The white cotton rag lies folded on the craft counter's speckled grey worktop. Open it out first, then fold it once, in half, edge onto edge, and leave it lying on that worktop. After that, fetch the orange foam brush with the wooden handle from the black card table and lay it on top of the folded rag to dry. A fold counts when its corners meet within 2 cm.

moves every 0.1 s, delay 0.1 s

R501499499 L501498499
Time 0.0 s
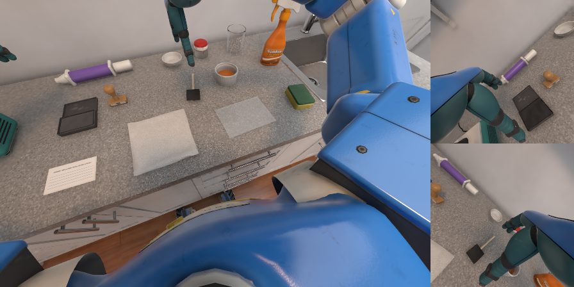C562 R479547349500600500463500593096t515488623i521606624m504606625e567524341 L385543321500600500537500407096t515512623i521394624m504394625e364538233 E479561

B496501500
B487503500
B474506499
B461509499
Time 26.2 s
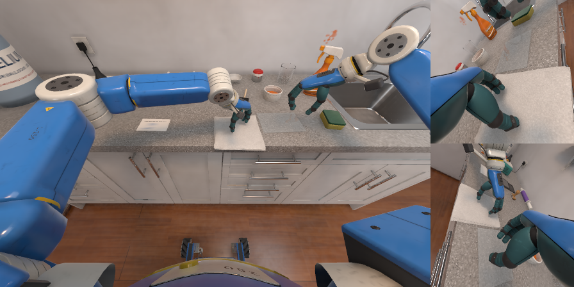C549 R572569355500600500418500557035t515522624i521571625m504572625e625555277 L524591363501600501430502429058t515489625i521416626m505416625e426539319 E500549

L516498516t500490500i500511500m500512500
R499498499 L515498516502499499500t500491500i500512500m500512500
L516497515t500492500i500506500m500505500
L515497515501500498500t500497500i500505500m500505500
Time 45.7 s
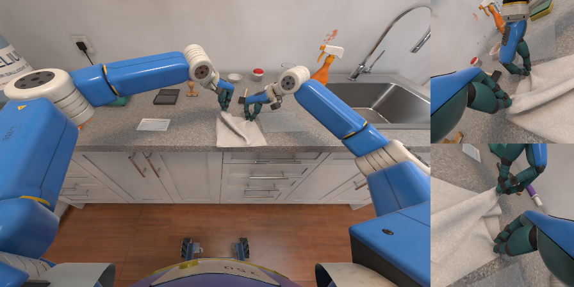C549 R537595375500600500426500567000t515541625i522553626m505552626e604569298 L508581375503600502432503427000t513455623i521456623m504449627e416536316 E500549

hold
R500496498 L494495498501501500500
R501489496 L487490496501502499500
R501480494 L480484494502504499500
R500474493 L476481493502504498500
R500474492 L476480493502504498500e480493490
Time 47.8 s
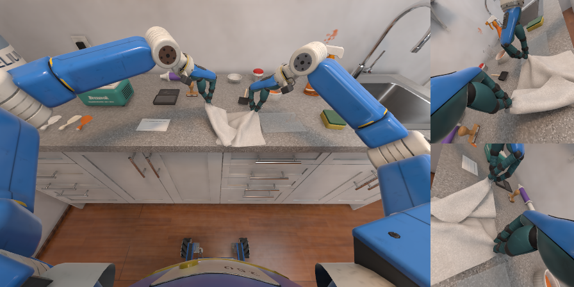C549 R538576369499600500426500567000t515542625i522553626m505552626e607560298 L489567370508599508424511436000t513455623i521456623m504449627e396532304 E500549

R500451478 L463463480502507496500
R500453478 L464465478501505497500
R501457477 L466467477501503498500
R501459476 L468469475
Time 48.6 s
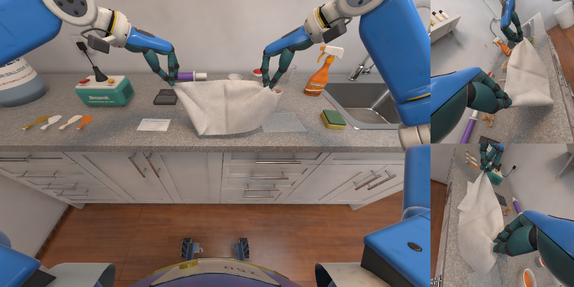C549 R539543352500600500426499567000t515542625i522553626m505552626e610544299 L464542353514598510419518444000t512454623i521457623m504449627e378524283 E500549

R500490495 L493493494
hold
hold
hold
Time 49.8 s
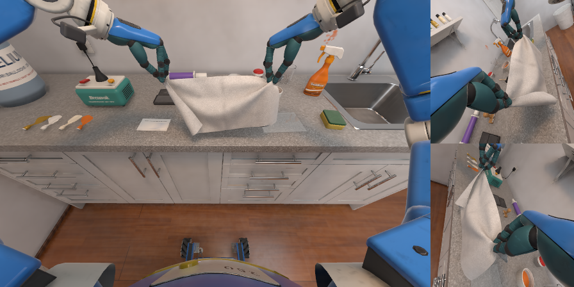C549 R539540350500600500426500567000t515542625i522553626m505552626e610543298 L461540351514598510419517444000t512454623i521457623m504449627e377524281 E500549

hold
hold
hold
hold
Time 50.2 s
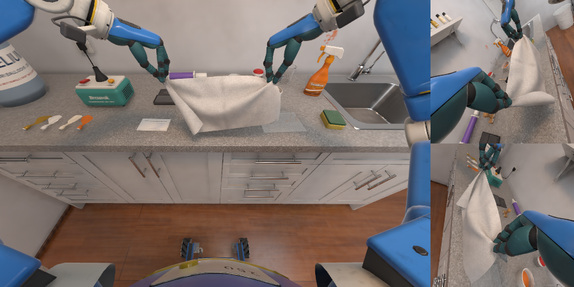C549 R539540350500600500426500567000t515542625i522553626m505552626e610543298 L461540351514598510419517444000t512454623i521457623m504449627e377524281 E500549

hold
hold
hold
hold
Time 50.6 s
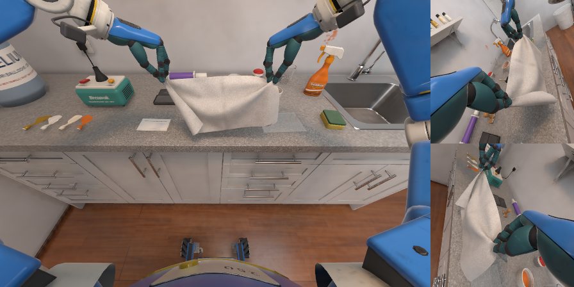C549 R539540350500600500426500567000t515542625i522553626m505552626e610543298 L461540351514598510419517444000t512454623i521457623m504449627e377524281 E500549

hold
hold
hold
hold
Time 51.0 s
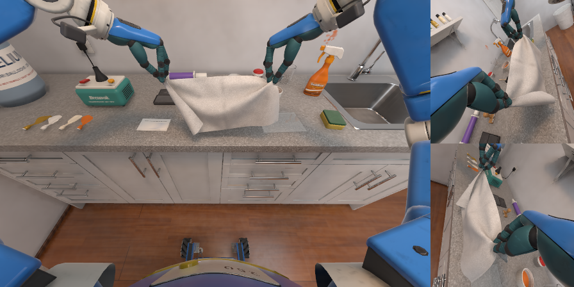C549 R539540350500600500426500567000t515542625i522553626m505552626e610543298 L461540351514598510419517444000t512454623i521457623m504449627e377524281 E500549

L500498498500504501500
L499498498500508502500
L499498498500512503500
L498499499500515504500
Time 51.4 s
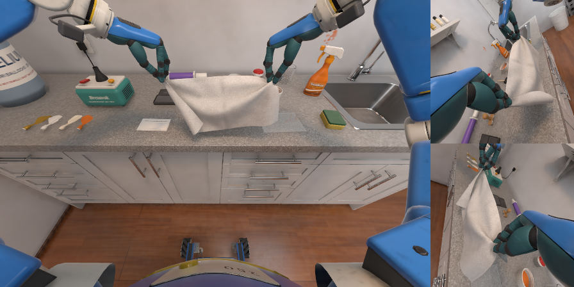C549 R539540350500600500426500567000t515542625i522553626m505552626e610543298 L461539350513599509415516450000t512454623i521457623m504449627e378525283 E500549

L499499499499517505500
L499498498499517505500
L499497498500517505500
L498498498500517504500
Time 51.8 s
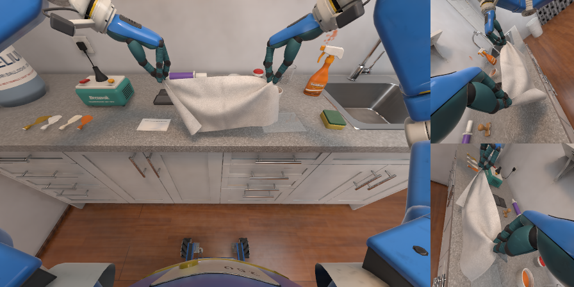C549 R539540350500600500426500567000t515542625i522553626m505552626e610543298 L460539350508600505404509474000t512454623i521457623m504448628e382526289 E500549

R500498498 L498498498500516504500
L498498498499516505500e512498513
L499498498499517505500
L499498498500517505500
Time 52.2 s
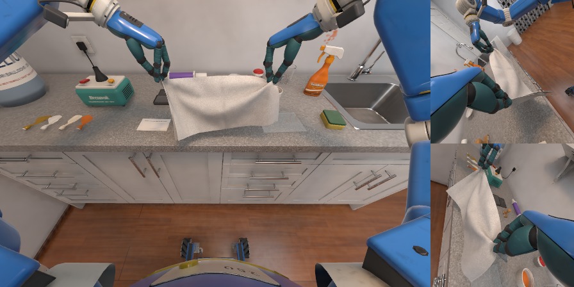C549 R539540350500600500426500567000t515542625i522553626m505552626e610543298 L459539350503600503400503495000t512454623i521457623m504448628e386526294 E500549

L499499498500516505500
L499498498500516505500
L499498498499517504500
L498498498499517504500
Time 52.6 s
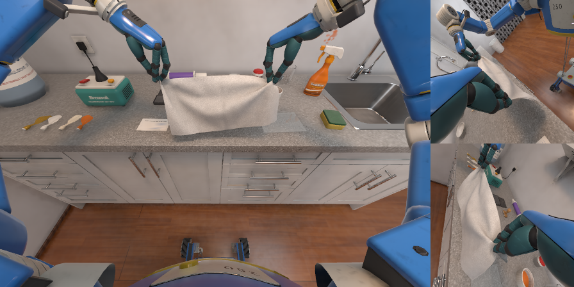C549 R539540350500600500426500567000t515542625i522553626m505552626e610543298 L458539349497600503402496522000t512454623i521457623m504448628e392526300 E500549

L498499498500515504500
L499498498500513504500
L499498498500510503500
L499498498500507502500
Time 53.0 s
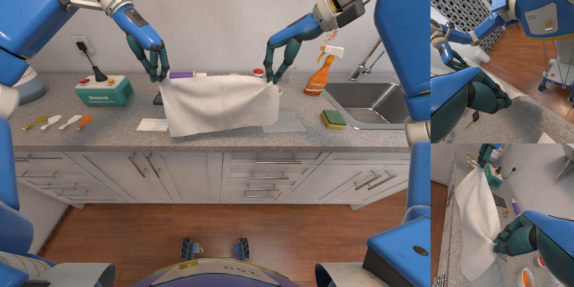C549 R539540350500600500426500567000t515542625i522553626m505552626e610543298 L457539349493600503409492540000t512454623i521457623m504448628e396526303 E500549

L499499498
L500499498500501501500
hold
hold
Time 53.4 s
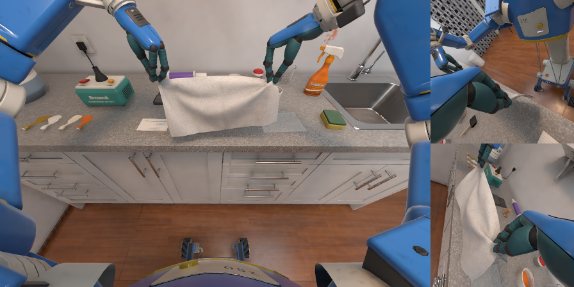C549 R539540350500600500426500567000t515542625i522553626m505552626e610543298 L457539349491600503410491542000t512454623i521457623m504448628e397525304 E500549

hold
hold
hold
hold
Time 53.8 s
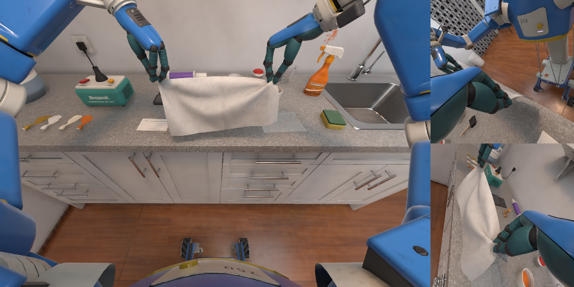C549 R539540350500600500426500567000t515542625i522553626m505552626e610543298 L457539349491600503410491542000t512454623i521457623m504448628e397525304 E500549

hold
hold
hold
hold
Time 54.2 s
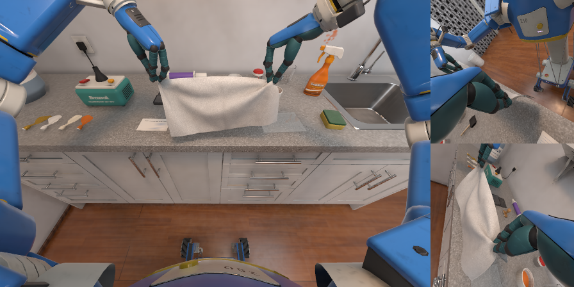C549 R539540350500600500426500567000t515542625i522553626m505552626e610543298 L457539349491600503410491542000t512454623i521457623m504448628e397525304 E500549

hold
hold
R498507495 L498504497500499499500
R496517491 L496511495500497499500e489504492
R493528486 L494518493500494498500
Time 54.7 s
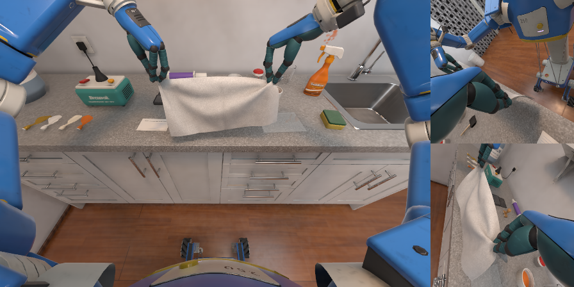C549 R538542349500600500425500567000t515542625i522553626m505552626e611545297 L457540348492600503409491541000t512454623i521457623m504448628e395526302 E500549

R492534485 L493523492499493498500
R493538491 L494528497499493497500
R494539501500501500500 L495533506500495498500
R496538513 L497536517500497499500
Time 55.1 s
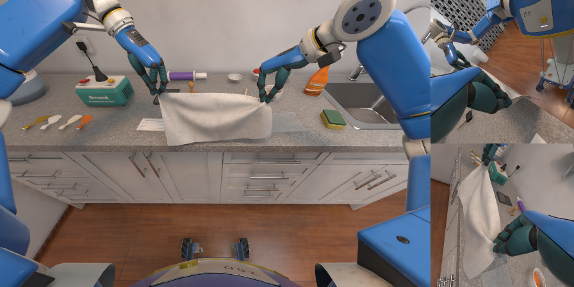C549 R535556345500600500426500567000t515542625i522553626m505552626e614553294 L455551347495600502406494533000t512454623i521457623m504448628e389532299 E500549

R498536522 L499538524
R500534527 L500538528
R500533527 L500537528e513514512
R500530527 L499534528
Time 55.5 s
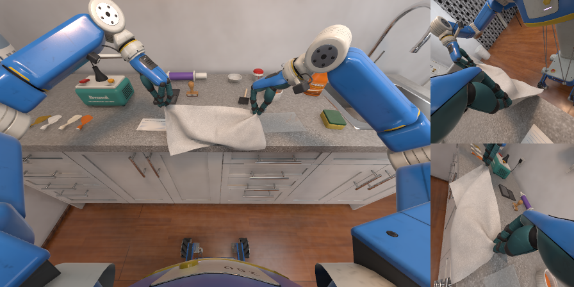C549 R535574356500600499426500567000t515542625i522553626m505552626e611561294 L454569359495600501405495531000t512454623i521457623m504448628e393539302 E500549

R499525526 L499530528
R500522527 L500527528
R500520528 L500525529
R500518528 L500523529
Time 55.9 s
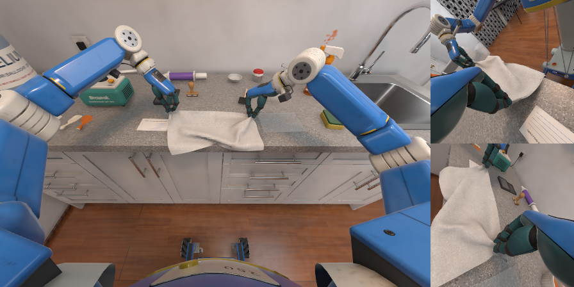C549 R534584368500600499426500567000t515542625i522553626m505552626e606565297 L454581371495600501405495531000t512454623i521457623m504448628e401544309 E500549

R500517527 L501523528
R500515524 L501521525
R501513520 L500518522
R500510515 L500513516
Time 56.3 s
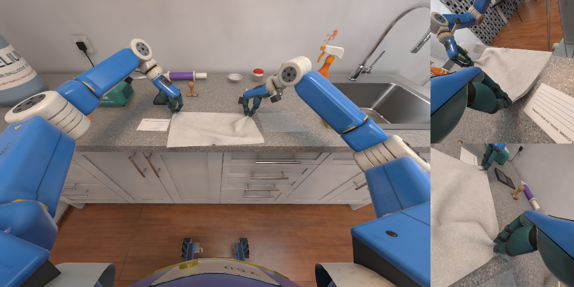C549 R534591378500600499426500567000t515542625i522553626m505552626e601568301 L454591382495600501405495531000t512454623i521457623m504448628e413547315 E500549

R500506511 L500508510
R500502505 L500503504
L500500501
hold
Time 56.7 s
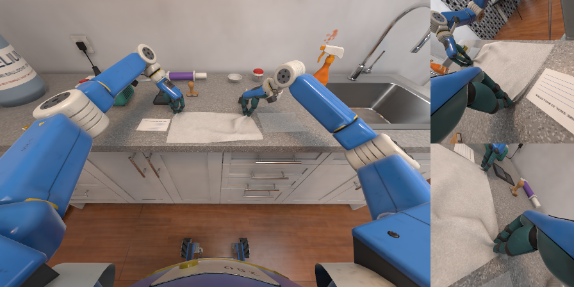C549 R534593381500600500426500567000t515542625i522553626m505552626e599568302 L454593385495600502405495531000t512454623i521457623m504448628e418547316 E500549

hold
R500499499
hold
Lt506479490i498510495m500512493
Lt504496497i500497500m500499497
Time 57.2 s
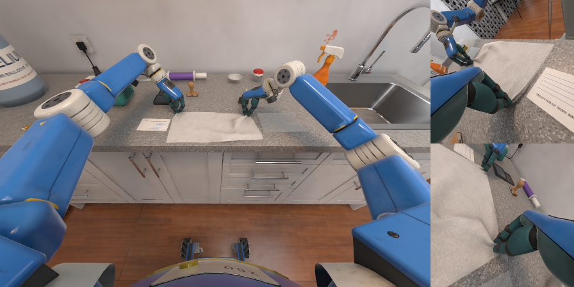C549 R535593381500600500426500567000t515542625i522553626m505552626e599568302 L454593386495600502405495531000t511454623i521456623m502448627e418547317 E500549

Lt504516501i501481502m501487498
Lt504520502i501476502m501484498
Lt505525502i500479502m501484498
Lt501513501i499488501m501492500
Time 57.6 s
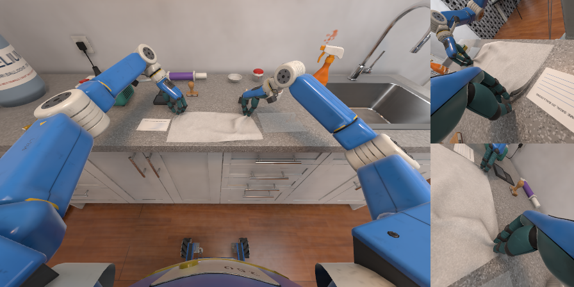C549 R534593381500600500426500567000t515542625i522553626m505552626e599568302 L454593386495600502405495531024t515472624i522435625m504432625e418547317 E500549

Lt500505500
Li500498500
Lm500501500
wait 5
L499497497
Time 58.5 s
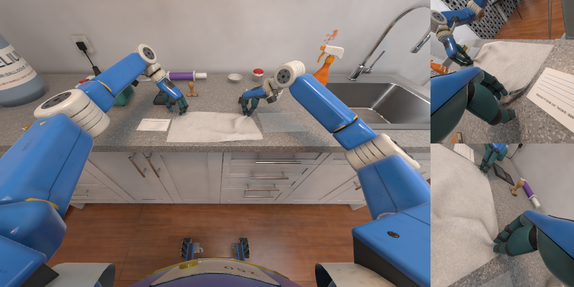C549 R534593381500600500426500567000t515542625i522553626m505552626e599568302 L454593386495600502405495531032t515477624i521430626m505430625e418547317 E500549

L499494496
L497489495500497500500
L496484492500493499500
L494483488500492499500
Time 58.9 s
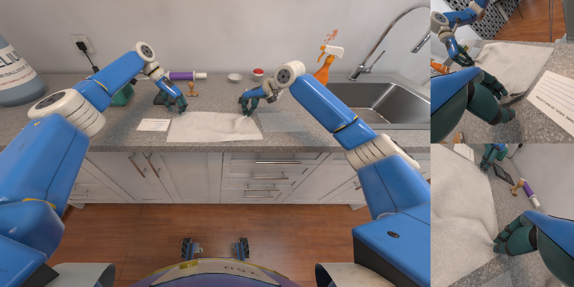C549 R534593381499600500426500567000t515542625i522553626m505552626e599568302 L453590384495600502404495527032t515477624i521430626m505430625e413546315 E500549

L492487484e476497490
L492492484e481497491
L493496486e485499492
L496498491
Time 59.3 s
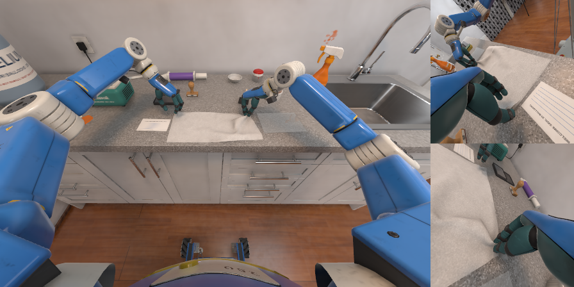C549 R535593381500600500426500567000t515542625i522553626m505552626e599568302 L450587379495600502403495523032t515477624i521430626m505430625e404546310 E500549

hold
L500498498
hold
hold
L500499503
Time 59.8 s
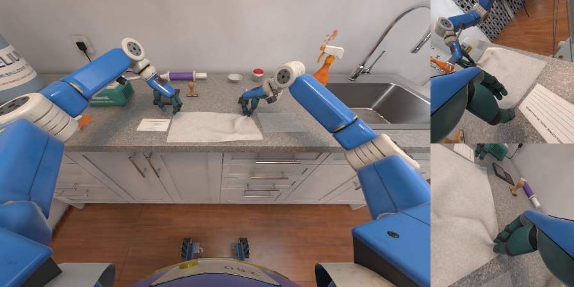C549 R534593381500600500426500567000t515542625i522553626m505552626e599568302 L450586377496600501403496523032t515477624i521430626m505430625e403546310 E500549

L499500509500501500500
L499501515499503500500
L500501517500503500500
L501500514500502500500
